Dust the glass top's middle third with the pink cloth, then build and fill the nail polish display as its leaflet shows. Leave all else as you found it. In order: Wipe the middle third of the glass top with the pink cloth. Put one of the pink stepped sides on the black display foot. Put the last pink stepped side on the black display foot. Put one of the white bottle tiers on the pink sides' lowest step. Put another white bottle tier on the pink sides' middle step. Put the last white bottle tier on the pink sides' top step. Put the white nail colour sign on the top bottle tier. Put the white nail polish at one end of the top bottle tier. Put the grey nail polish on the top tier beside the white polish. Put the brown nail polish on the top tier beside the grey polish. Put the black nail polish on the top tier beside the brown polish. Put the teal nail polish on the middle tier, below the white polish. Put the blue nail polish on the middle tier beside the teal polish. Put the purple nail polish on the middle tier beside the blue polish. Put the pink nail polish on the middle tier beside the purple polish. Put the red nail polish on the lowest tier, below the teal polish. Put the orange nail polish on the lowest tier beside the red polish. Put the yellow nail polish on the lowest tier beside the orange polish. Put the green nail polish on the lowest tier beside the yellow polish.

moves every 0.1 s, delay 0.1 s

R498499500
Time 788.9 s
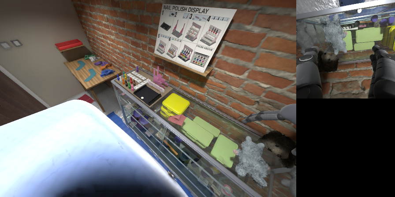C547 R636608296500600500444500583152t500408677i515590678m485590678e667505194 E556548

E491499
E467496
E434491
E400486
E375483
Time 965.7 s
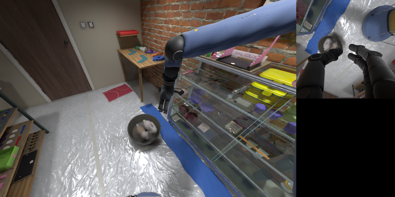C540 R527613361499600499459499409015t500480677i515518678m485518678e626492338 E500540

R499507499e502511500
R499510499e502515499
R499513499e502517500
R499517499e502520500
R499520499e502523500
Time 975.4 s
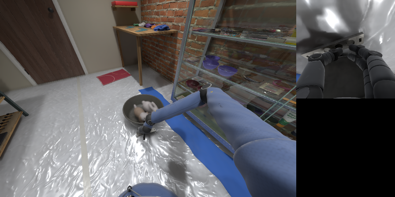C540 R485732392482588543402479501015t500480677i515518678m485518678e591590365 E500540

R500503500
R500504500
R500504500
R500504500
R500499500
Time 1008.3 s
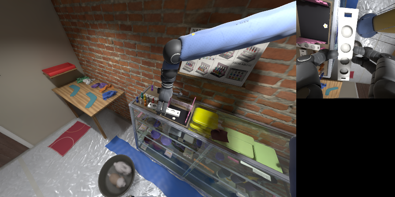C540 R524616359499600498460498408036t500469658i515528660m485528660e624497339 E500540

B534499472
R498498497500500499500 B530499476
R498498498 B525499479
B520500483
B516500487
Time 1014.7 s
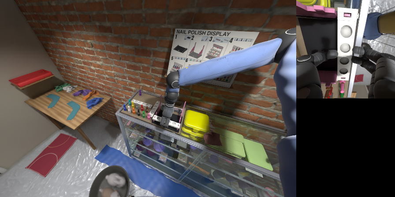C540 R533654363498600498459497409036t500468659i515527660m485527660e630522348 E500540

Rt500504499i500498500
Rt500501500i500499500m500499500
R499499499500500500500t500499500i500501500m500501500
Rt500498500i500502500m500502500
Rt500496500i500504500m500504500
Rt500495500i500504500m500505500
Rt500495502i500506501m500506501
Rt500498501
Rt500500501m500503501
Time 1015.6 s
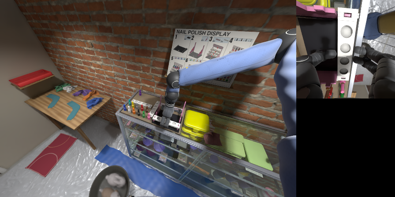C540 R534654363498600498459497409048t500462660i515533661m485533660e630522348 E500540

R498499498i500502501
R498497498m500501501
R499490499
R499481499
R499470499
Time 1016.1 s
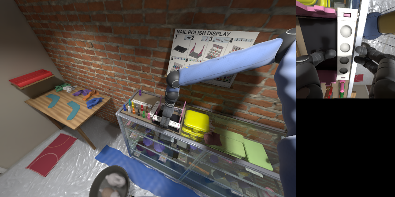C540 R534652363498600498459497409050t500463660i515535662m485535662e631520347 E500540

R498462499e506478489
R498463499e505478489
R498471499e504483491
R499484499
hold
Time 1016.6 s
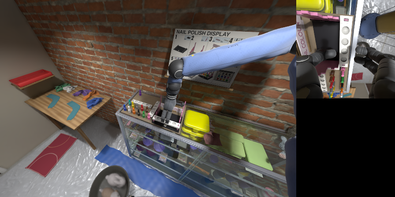C540 R534635363498600498459497409050t500463660i515535662m485535662e632510342 E500540

hold
hold
hold
Rt500494506i500507506m500507506
Rt500477516i500524515m500524515
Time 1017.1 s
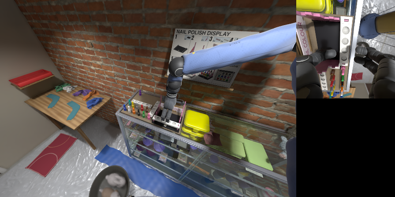C540 R533635363498600498459497409052t500462661i515537663m485537663e632510342 E500540

Rt500463518i500537517m500537517
Rt500458511i500541511m500541511
hold
Rt500481498i500513500m500513500
Ri500509498m500508498
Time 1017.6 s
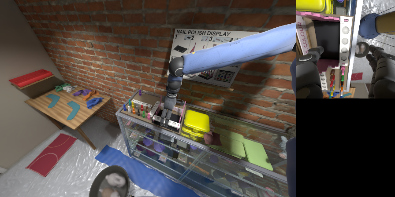C540 R534635363498600498459497409147t500414679i515584680m485584680e632510342 E500540

Rt500495498
Rt500503499i500498499m500499499
Rt500512500i500489500m500489500
Rt500511500i500488500
Rt500511499i500489499m500489499
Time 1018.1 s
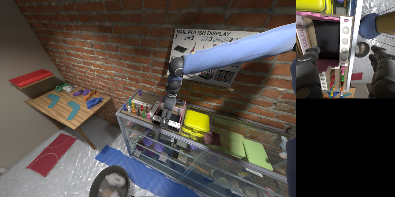C540 R533635363498600498459497409142t500416677i515581679m485581679e632510342 E500540

Rt500508499i500490499m500490499
Rt500506500i500489500m500489500
Rt500506500i500488500m500488500
Rt500506500i500487500m500488500
Rt500508500i500488500m500488500
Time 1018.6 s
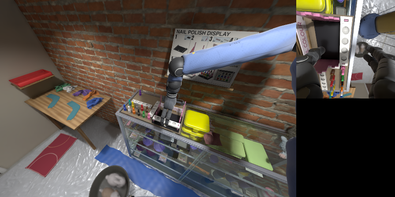C540 R533635363498600498459497409110t500429677i515562678m485562678e632510342 E500540

Rt500508500i500488500m500488500
Rt500509500i500488500m500488500
Rt500509500i500488500m500488500
Rt500509500i500488500m500488500
Rt500510500i500488500m500488500
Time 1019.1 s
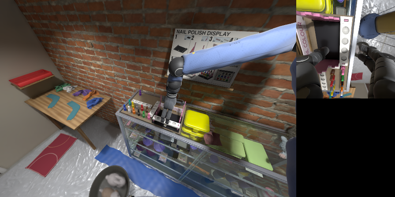C540 R534635363498600498459497409083t500441677i515546678m485547678e632510342 E500540

Rt500509500i500490500m500489500
Rt500511500i500495500m500495500
Rt500512500i500496500m500496500
Rt500512500
Rt500502500i500497500m500497500
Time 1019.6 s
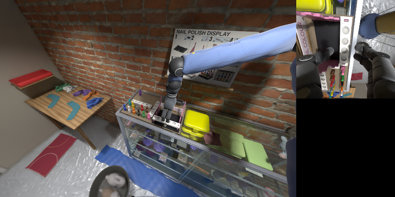C540 R533635363498600498459497409056t500457677i515535678m485535678e632510342 E500540

Rt500509498i500491498m500491498
Rt500503500i500499500m500499500
Rt500511498i500495499m500494499
Rt500501501i500504501m500504501
hold
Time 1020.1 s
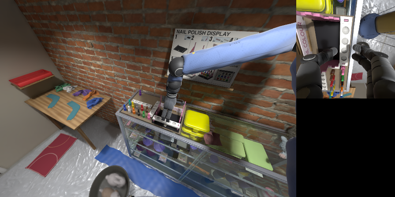C540 R533635363498600498459497409040t500467676i515530677m485530677e632510342 E500540

Rt500497501i500504501
hold
hold
R489497503500505500500
R478497508500511501500
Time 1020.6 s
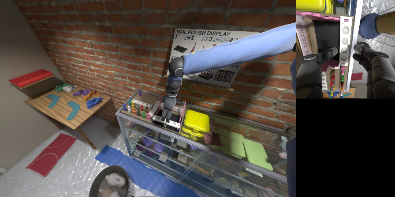C540 R531635365498600498454497411046t500465677i515533678m485533678e631510343 E500540

R464499515499518501500
R454503520499524502500e468509522
R450504528499529502500e464510523
R452504535500531502500e466513522
R457504541500531502500e469517520
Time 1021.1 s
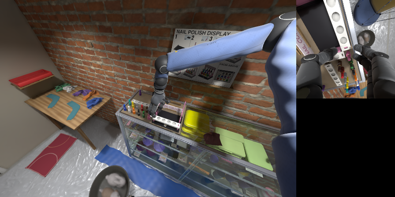C540 R508637379494600497419494442046t500465677i515533678m485533678e614514354 E500540

R460503545500530503500e470518518
R463504548500531503500e470519517
R464503548501530502500e470518516
R463503549501531502500e468518515
R463503549501530502500e466519514
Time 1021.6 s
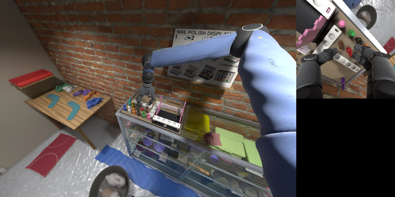C540 R490639402490599500401490488046t500465677i515533678m485533678e595522363 E500540

R463503550501531503500e462521514
R464505549501530503500e461521513
R469513542501526502500
R476521532501520501500
R486523518502512501500
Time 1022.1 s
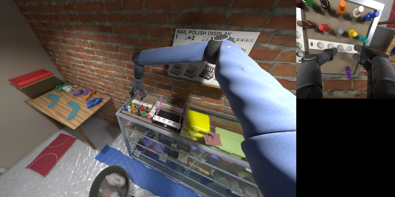C540 R474645425488599503408488536046t500465677i515533678m485533678e576533369 E500540

R495521506502505501500
R501512500
R501504498
hold
hold
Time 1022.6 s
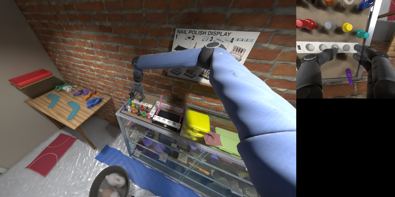C540 R473651427487599505409486540046t500465677i515533678m485533678e574538370 E500540

R498505500
R498511500
R499512501
R500509502
R502505505e495504501
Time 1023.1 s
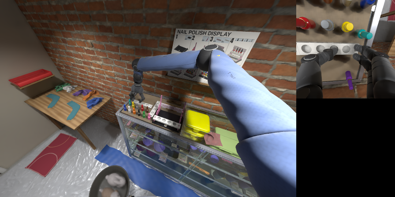C540 R473656428487599505409486540046t500465677i515533678m485533678e574541370 E500540

R504501508e497499500
R504500510e498501500
R504499509
R502500506t500499500
R500498502
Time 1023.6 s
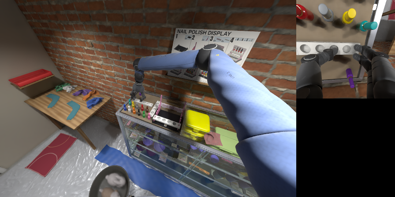C540 R475656433487599505409486540046t500465676i515533678m485533678e573540371 E500540

R499490498
R499483496501498500500
R501485495501490499500
R504492495501481498500
R505497496500474498500
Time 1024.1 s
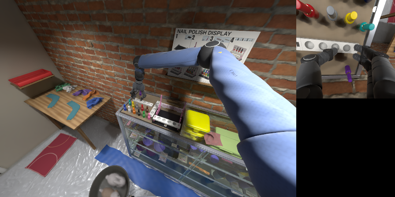C540 R476651432488599505405487527046t500464676i515533678m485534678e574535370 E500540

R507499496500471497500e493488499
R507498495501470497500e492486499
R507497495501470497500e491487499
R507499494500471497500e491490499
R507498495500471497500e491487498
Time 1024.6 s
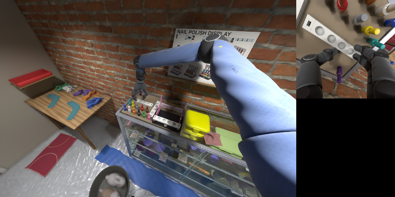C540 R480651430491600500404491474046t500464676i515533678m485534678e572528369 E500540

R507498495501470498500
R506498495501470498500
R507498495501471497500
R507498495501471497500
R507498495501472497500e488485497
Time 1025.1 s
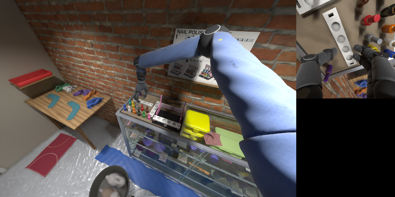C540 R485651428496600498435496424046t500464676i515533678m485534678e568520367 E500540

R505499495500476497500
R503500496500481498500
R502502497500487499500
hold
hold
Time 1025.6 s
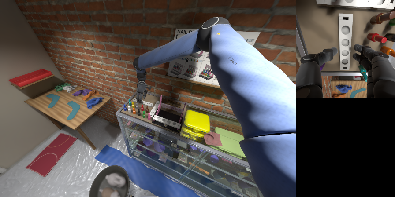C540 R487652426499600498456498410046t500464676i515533678m485533678e565516367 E500540

hold
hold
R499506499501498500500
R499514500501497500500
R499517499
R499513500500499500500
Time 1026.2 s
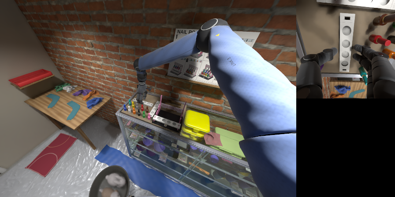C540 R487656427499600499458498409046t500464676i515533678m485533678e565519368 E500540

R499507499
hold
hold
Ri500501500
Rt500503501i500496500m500496500
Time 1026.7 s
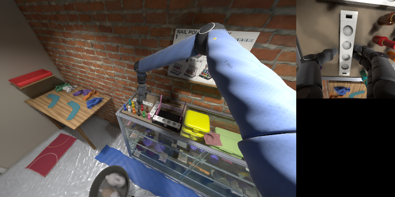C540 R487658427499600499459499409046t500465676i515533678m485533678e564520368 E500540

Rt500504500i500495500m500495500
R499501498499500500500t500504500m500495500
R498502498498500500500t500505500i500495500m500495500
Rt500505500i500495500m500495500
R498502497t500505500i500495500m500495500
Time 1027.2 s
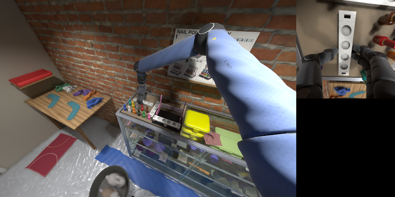C540 R487658428499600498458498409038t500467677i515527678m485527678e564520368 E500540

Rt500501500i500499500m500499500
Rt500504499i500498499m500498499
Rt500507498i500496498m500496498
Rt500510497i500494498m500495498
Rt500509498i500495499
hold
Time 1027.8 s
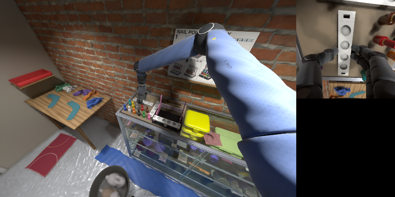C540 R487658428499600498458498409036t500467676i515526678m485526678e564520368 E500540

Rm500495499
R498501496
R498499497
R499496497
R499493498
R499491498
R498490498
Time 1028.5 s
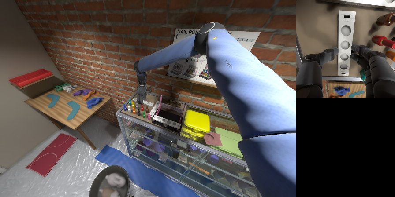C540 R487657427499600498459497409035t500468676i515526678m485526678e565519367 E500540

R498491498
R499493499
hold
hold
hold
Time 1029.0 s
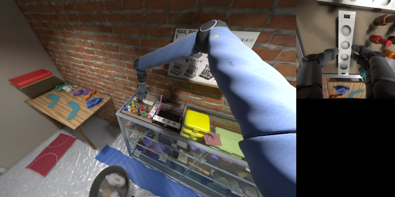C540 R487654427499600497459497409035t500468676i515526678m485526678e565518367 E500540

hold
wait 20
R499492498
R499484498
R499474499e499486496
R499466498e499481494
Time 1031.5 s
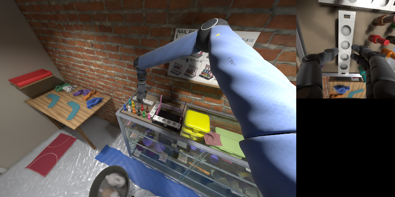C540 R487651427499600497459497409035t500468676i515526678m485526678e565514366 E500540

R500457497i500494498e501476492
R501452495e503475491
R502450491e507472489
R504452484e510473488
R507455477e515473486
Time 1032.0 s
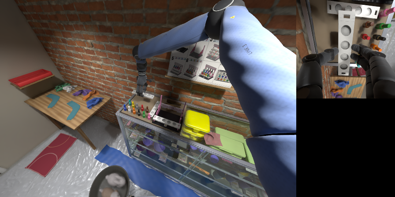C540 R488628424499600498459498409035t500468676i515526678m485526678e570499360 E500540

R509459470e520474485
R512468462e524477485
R514477457e528483486
R515486453e530489488
R516493451e531493489
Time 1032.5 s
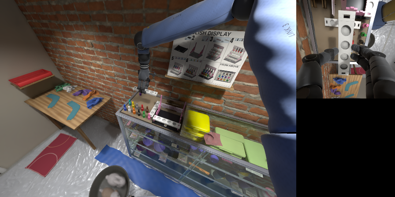C540 R494611406499600499459498409035t500468676i515526678m485526678e585486351 E500540

R516498451e530496490
R516500451e528498490
R518501451e529498489
R522501452e531499488
R529500459e535500486
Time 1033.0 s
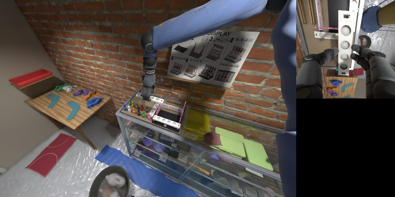C540 R504610381499600499459498409035t500468676i515526678m485526678e601483344 E500540

R536501465e540502484
R542502473e542504482
R544505482500500499500e542506482
R540514490e535513488
R534524496e528519495
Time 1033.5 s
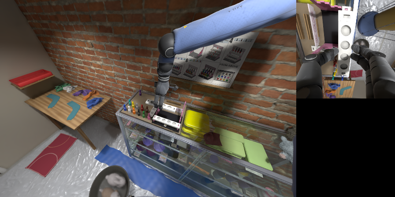C540 R525613368499600499459499409035t500468676i515526678m485526678e622485336 E500540

R524531502e519522502
R517533505e511524507
R510533506e506522509
R507531506e504521510
R504525505e502519509
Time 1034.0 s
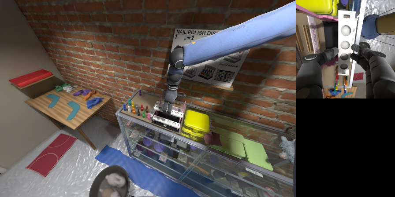C540 R536632370500600498459498409035t500468676i515526678m485526678e627496339 E500540

R502517503e502514506
R500509501
hold
hold
hold
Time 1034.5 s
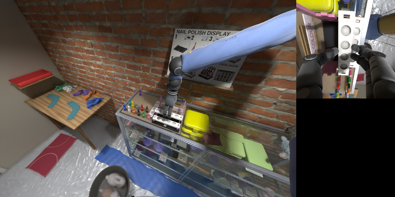C540 R537637372500600498459498409035t500468676i515526678m485526678e626499341 E500540

R499499500
R500500501
R500501502501501500500
R500501502
R500501501501500500500
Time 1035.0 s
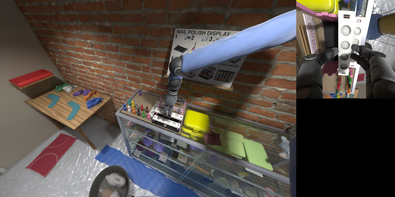C540 R538638373500600499458499409035t500468676i515526678m485526678e627500341 E500540

R499503500
R498504498
R498504498
R499504499
R499504499
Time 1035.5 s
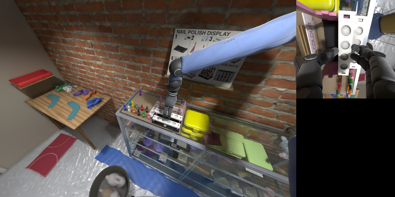C540 R538640373500600499458499409035t500468676i515526678m485526678e627502342 E500540

R499503498
hold
hold
Rt500506499i500496499m500496499
Rt500502500i500499500m500499500
Rt500499500i500501500m500501500
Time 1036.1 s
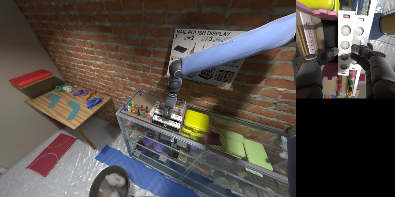C540 R538641373500600500458500409037t500467677i515527678m485527678e627502342 E500540

Rt500498500i500502500m500502500
Rt500497500i500503500m500504500
Rt500496500i500504500m500504500
hold
Rt500500499i500505500m500504500
R498497499t500502500
R497491499t500502500m500503500
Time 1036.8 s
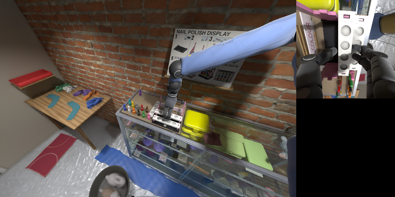C540 R538642373500600500458499409046t500463676i515532678m485532678e627502342 E500540

R496484499500502500500
R493481504500508500500e497490497
R489482511500516500500
R487484519500523500500
R488486525500528500500
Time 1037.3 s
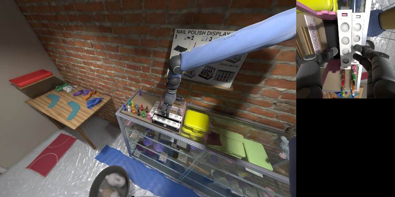C540 R535634377499600500444499417046t500465677i515534678m485534678e624498342 E500540

R489487527500531500500
R489488527500531500500e490503507
R488488526500530500500e488502508
R488489526501530500500e488504509
R487491526501531500500e489507510
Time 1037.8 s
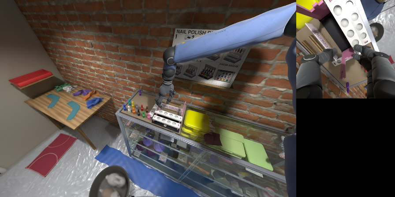C540 R529628391499600499409499459046t500465677i515534678m485534678e618499346 E500540

R487492527501531500500e487510511
R487494528500530500500e486510511
R487497528500530501500e486512512
R487506527501530500500e485516514
R487517525501528500500e485523516
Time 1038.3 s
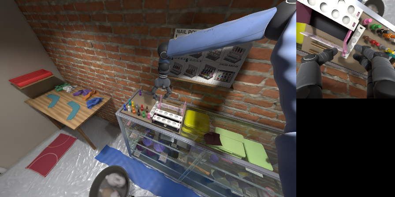C540 R522627408498600500402498520046t500465677i515534678m485534678e610504352 E500540

R489530518501522500500e487528516
R492537512501515500500e492530514
R496539506501508500500e495529512
R498536502501504500500e498526509
R499531499e499522507
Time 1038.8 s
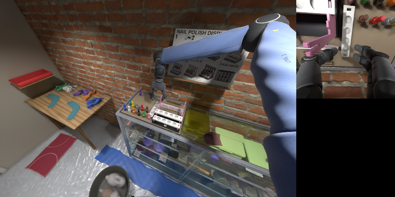C540 R520643414498600500410498543046t500465677i515534678m485534678e605518358 E500540

R499523498e499518505
R499512498e500511503
R498503498e501505501
hold
hold
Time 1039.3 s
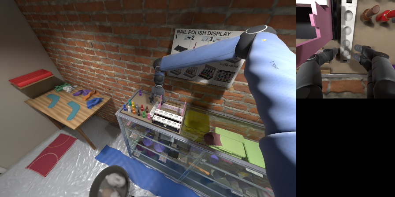C540 R519652414498600501410498544046t500465677i515534678m485534678e605522360 E500540

R497504498
R495509498
R496512498
R498511499
R499510499
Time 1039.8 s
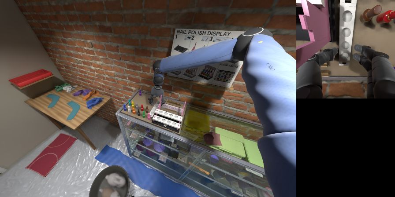C540 R518656414498600501410498544046t500465677i515534678m485534678e604525361 E500540

R499508498
R499504498
hold
Rt500499500
hold
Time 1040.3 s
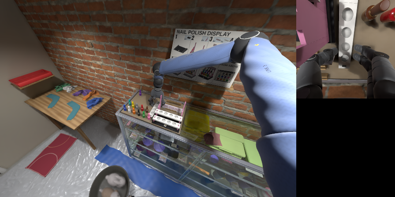C540 R518659414499600501410498544046t500465676i515534678m485534678e603527362 E500540

Rt500503501i500496500m500495500
Ri500495500
Rt500504500m500495500
Rt500506500i500495500m500495500
Ri500495500m500495500
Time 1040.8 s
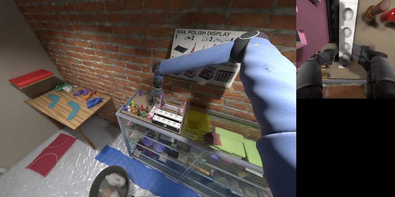C540 R519658414499600501410499544039t500467677i515529678m485529678e603526362 E500540

Ri500495500m500495500
Rt500502499i500499499m500499499
Rt500505498i500498499m500497499
Rt500509497i500496498m500496498
Rt500510498i500495499m500495499
hold
